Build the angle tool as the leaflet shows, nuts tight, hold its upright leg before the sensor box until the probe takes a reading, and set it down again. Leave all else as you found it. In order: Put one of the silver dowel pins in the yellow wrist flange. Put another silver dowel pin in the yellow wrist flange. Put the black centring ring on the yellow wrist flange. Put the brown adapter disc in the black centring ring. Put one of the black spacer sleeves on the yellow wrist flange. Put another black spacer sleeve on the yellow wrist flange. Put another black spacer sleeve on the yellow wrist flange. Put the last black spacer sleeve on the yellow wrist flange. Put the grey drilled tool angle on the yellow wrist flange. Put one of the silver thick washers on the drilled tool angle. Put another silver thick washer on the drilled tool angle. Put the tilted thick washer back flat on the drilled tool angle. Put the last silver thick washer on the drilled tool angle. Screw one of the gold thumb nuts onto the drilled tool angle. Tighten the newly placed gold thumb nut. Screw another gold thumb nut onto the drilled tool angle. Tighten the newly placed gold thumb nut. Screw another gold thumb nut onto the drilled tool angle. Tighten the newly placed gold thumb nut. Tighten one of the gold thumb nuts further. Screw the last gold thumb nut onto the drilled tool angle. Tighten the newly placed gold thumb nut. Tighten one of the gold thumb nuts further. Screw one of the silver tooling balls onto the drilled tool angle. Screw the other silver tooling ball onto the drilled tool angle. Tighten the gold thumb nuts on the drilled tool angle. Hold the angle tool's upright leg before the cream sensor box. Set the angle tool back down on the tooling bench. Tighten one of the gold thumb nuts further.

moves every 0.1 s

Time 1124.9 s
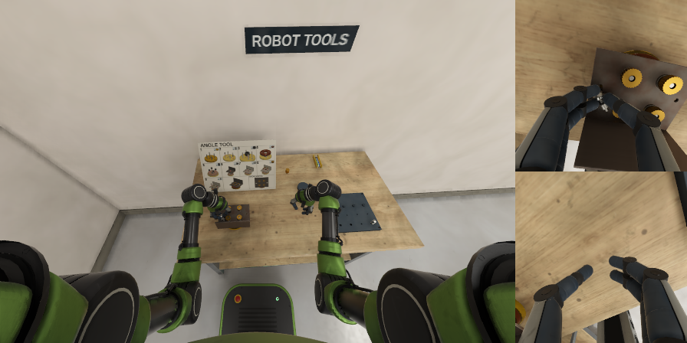C551 R553703349500600500592500461023t500480646i512520647m488520647e556658257 L453704341500600501599500517004t500512646i512490647m488490647e443658252 E500552

L500503499
L500504499
L500504499
hold
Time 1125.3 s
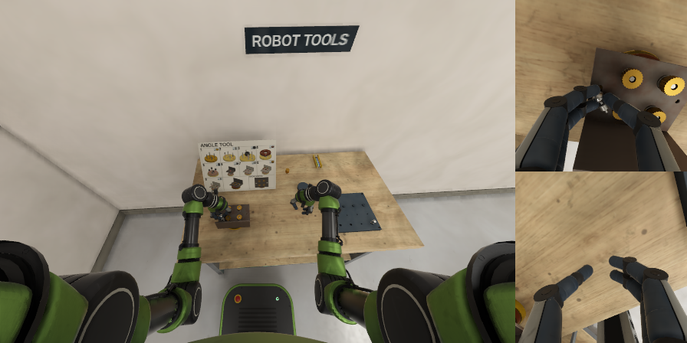C551 R553703349500600500592500461023t500480646i512520647m488520647e556658257 L453705341500600501599500517005t500512646i512490647m488490647e443658252 E500552

hold
L499502498499499500500
L498501498
L497501498500497500500
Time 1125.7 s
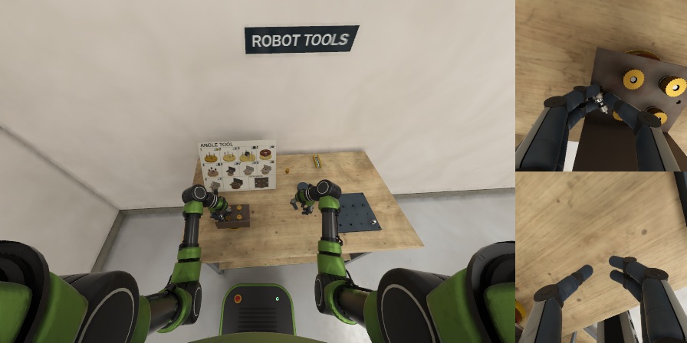C551 R553703349500600500592500461023t500480646i512520647m488520647e556658257 L453705341500600500598500517005t500512646i512490647m488490647e443658252 E500552

L497500499500496500500
L497501500500495500500
L497501500500494500500
L496501500500493500500
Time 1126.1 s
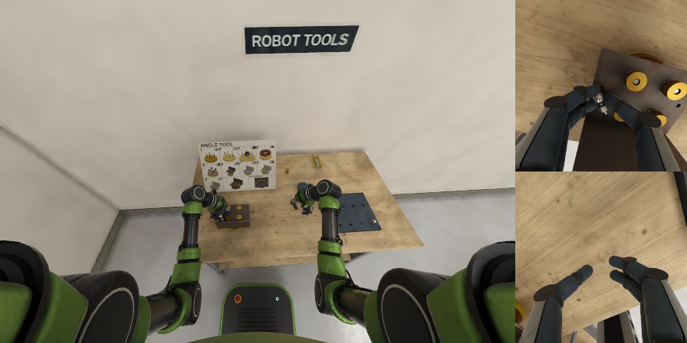C551 R553703349500600500592500461023t500480646i512520647m488520647e556658257 L452705341500600500598500522006t500512646i512490647m488490647e443658251 E500552

L496501500501493500500
L497500500500493500500
L497501500501494500500
L498501500500495500500
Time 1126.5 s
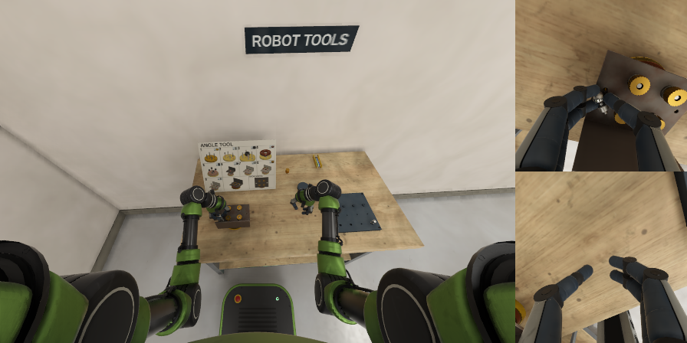C551 R553703349500600500592500461023t500480646i512520647m488520647e556658257 L451705341500600500595500530006t500513646i512490647m488490647e443658250 E500552

hold
hold
hold
hold
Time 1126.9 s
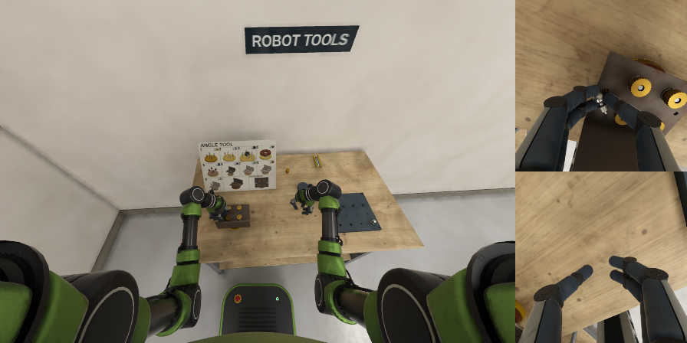C551 R553703349500600500592500461023t500480646i512520647m488520647e556658257 L451705341500600500595500532006t500512646i512489647m488489647e443658250 E500552

hold
hold
hold
hold
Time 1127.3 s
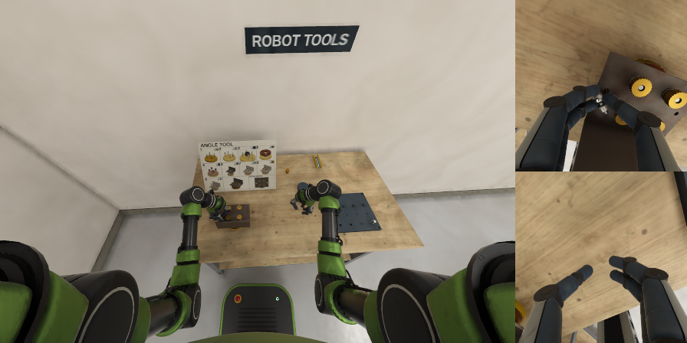C551 R553703349500600500592500461023t500480646i512520647m488520647e556658257 L451705341500600500595500532006t500512646i512489647m488489647e443658250 E500552

hold
hold
Li500502499
hold
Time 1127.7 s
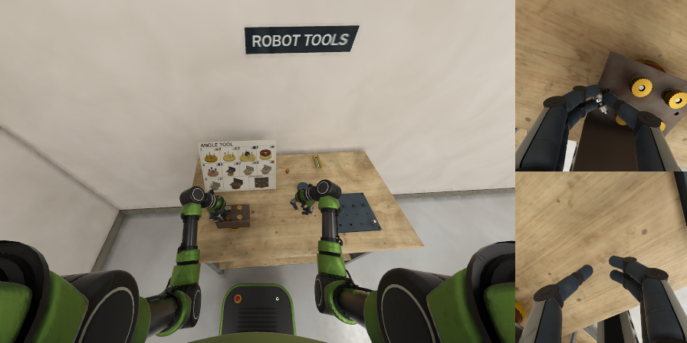C551 R553703349500600500592500461023t500480646i512520647m488520647e556658257 L451705341500600500595500532005t500512646i512489647m488489647e443658250 E500552

hold
hold
hold
Li500502500
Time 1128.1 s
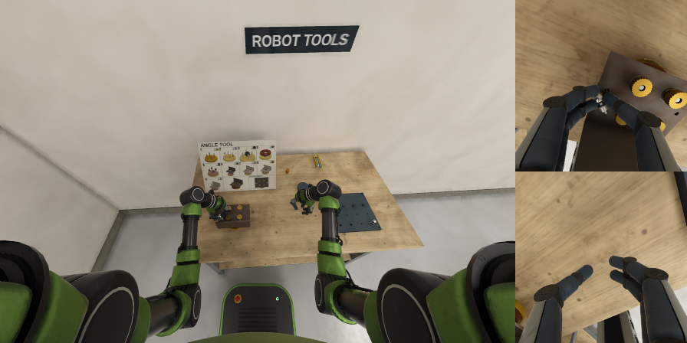C551 R553703349500600500592500461023t500480646i512520647m488520647e556658257 L451705341500600500595500532005t500512646i512489647m488489647e443658250 E500552

hold
hold
hold
hold
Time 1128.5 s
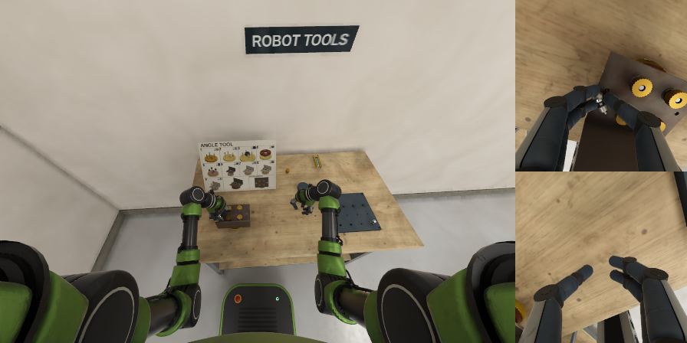C551 R553703349500600500592500461023t500480646i512520647m488520647e556658257 L451705341500600500595500532005t500512646i512490647m488489647e443658250 E500552

hold
hold
hold
hold
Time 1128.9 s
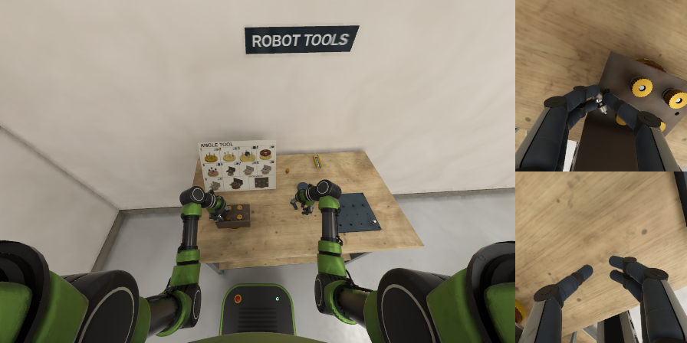C551 R553703349500600500592500461023t500480646i512520647m488520647e556658257 L451705341500600500595500532005t500512646i512490647m488489647e443658250 E500552

hold
hold
hold
L499501499500498500500
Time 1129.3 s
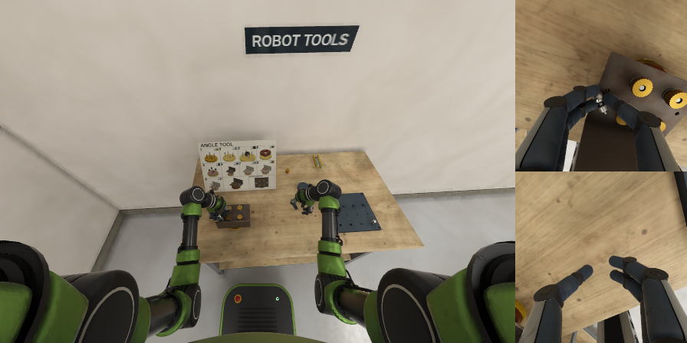C551 R553703349500600500592500461023t500480646i512520647m488520647e556658257 L451705341500600500595500532005t500512646i512489647m488489647e443658250 E500552

L499501500500496500500
L498501500500494501500
L498500499500494501500
Lm500502499
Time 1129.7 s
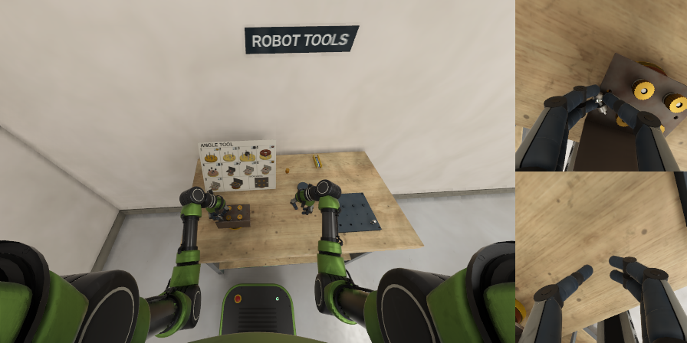C551 R553703349500600500592500461023t500480646i512520647m488520647e556658257 L450705341500600500593500537005t500512646i512490647m488489647e443658249 E500552

Lt500499500
L500501500501499500500
L500501500m500502500
hold
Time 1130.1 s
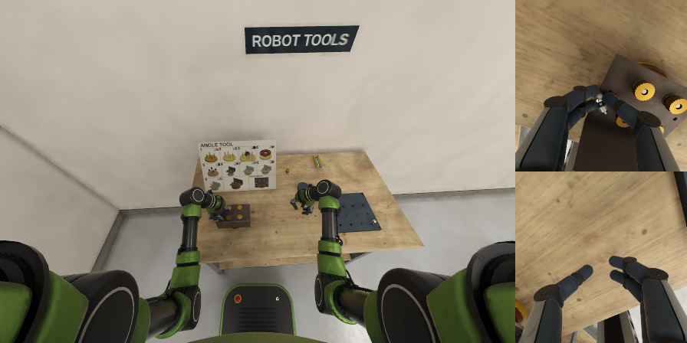C551 R553703349500600500592500461023t500480646i512520647m488520647e556658257 L450705341500600501592500538005t500512646i512489647m488490647e443659249 E500552

hold
hold
Lt500504500i500496500m500496500
Li500495500m500495500
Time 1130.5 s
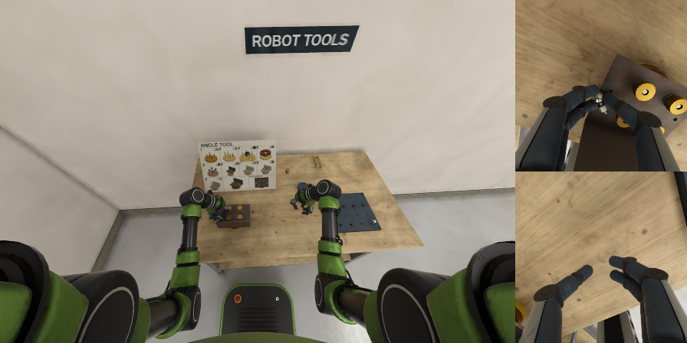C551 R553703349500600500592500461023t500480646i512520647m488520647e556658257 L450705341500600501592500538008t500513646i512488647m488488647e443659249 E500552

Lt500504500
L500500499t500503500i500498500m500497500
Lm500499500
Li500501500
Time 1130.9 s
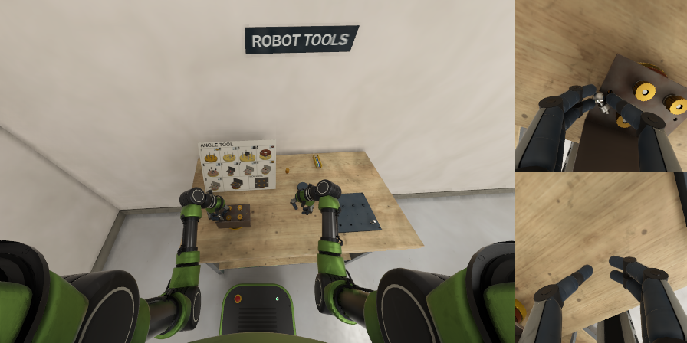C551 R553703349500600500592500461023t500480646i512520647m488520647e556658257 L450705341500600501592500538014t500516645i512484647m488485647e443659249 E500552

Lm500501500
hold
Lt500499501
hold
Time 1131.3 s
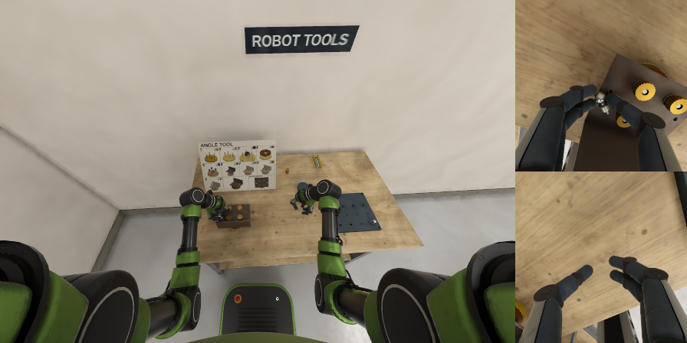C551 R553703349500600500592500461023t500480646i512520647m488520647e556658257 L450705341500600501592500538013t500516646i512485647m488486647e443659249 E500552

hold
hold
Lt500500499
hold
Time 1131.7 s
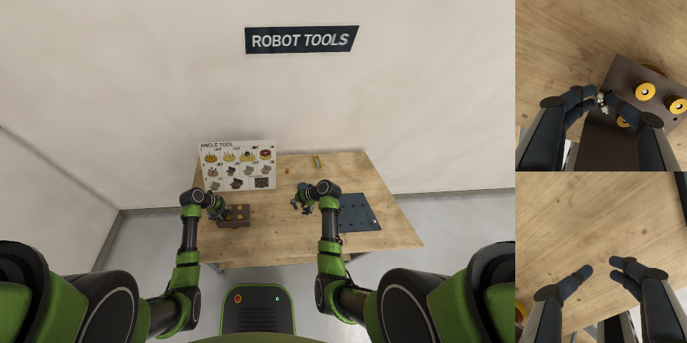C551 R553703349500600500592500461023t500480646i512520647m488520647e556658257 L450705341500600501592500538013t500515645i512485647m488485647e443659249 E500552

hold
Lt500501500
hold
hold
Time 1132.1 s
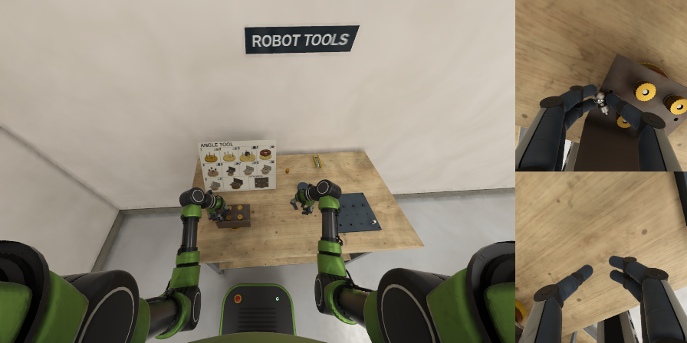C551 R553703349500600500592500461023t500480646i512520647m488520647e556658257 L450705341500600501592500538013t500516645i512485647m488485647e443659248 E500552

hold
Lt500500501
hold
hold
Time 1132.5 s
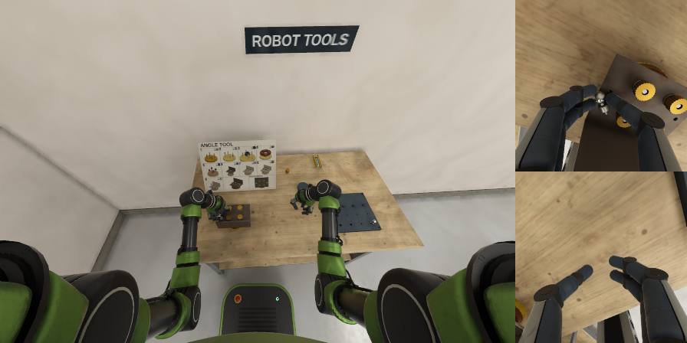C551 R553703349500600500592500461023t500480646i512520647m488520647e556658257 L450705341500600501592500538013t500516646i512485647m488485647e443659249 E500552

hold
hold
hold
hold
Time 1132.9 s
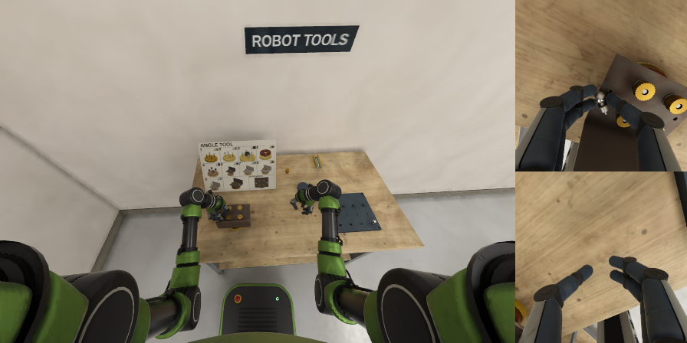C551 R553703349500600500592500461023t500480646i512520647m488520647e556658257 L450705341500600501592500538013t500516646i512485647m488485647e443659249 E500552

Lt500500499
hold
hold
hold
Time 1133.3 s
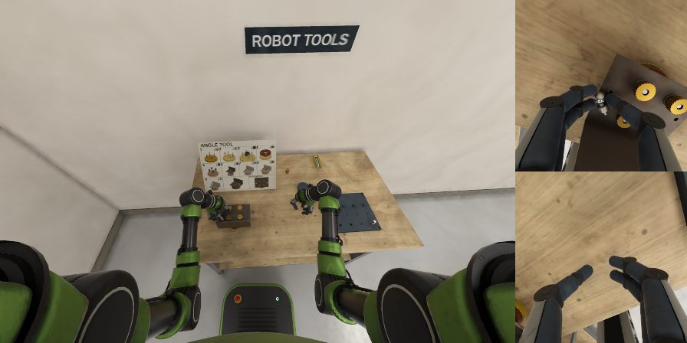C551 R553703349500600500592500461023t500480646i512520647m488520647e556658257 L450705341500600501592500538013t500515645i512485647m488485647e443659248 E500552

Lt500500501
hold
hold
hold
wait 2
